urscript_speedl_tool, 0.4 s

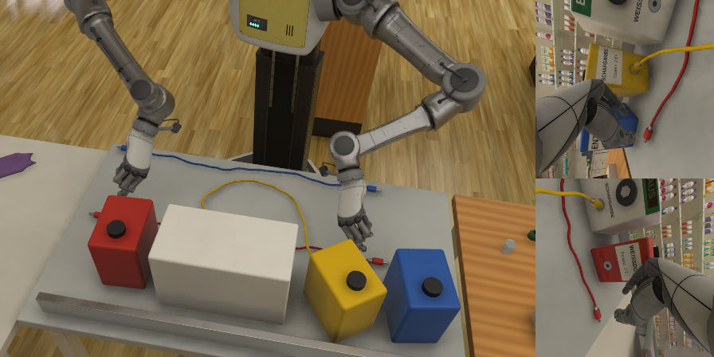R -327 959 842, -61 78 -15, 21 -2 -98, 19, tips 14 26 134, 16 76 136, 7 47 80, -11 43 71. L 288 994 720, 56 76 -33, 40 10 91, 20, tips 14 -25 134, 17 -76 136, 7 -47 80, -10 -43 71. Base. Camera 1076, 3 74 68, 100 -5 0

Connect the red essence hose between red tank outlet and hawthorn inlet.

speedl(in_tool([-0.019, -0.019, 0.137, 0.42, -0.02, 0.52]), a=5) # right
rq_move(207) # right
set_thumb([0.000, 0.000, 0.000]) # right
set_index([0.000, 0.000, 0.000]) # right
set_middle([0.000, 0.000, 0.000]) # right
set_ring([0.000, 0.000, 0.000]) # right
speedl(in_tool([-0.011, 0.018, 0.068, -0.35, -0.09, -0.22]), a=5) # left
rq_move(205) # left
set_thumb([0.000, 0.000, 0.000]) # left
set_index([0.000, 0.000, 0.000]) # left
set_middle([0.000, 0.000, 0.000]) # left
set_ring([0.000, 0.000, 0.000]) # left
set_base([0.000, 0.000, 0.000])
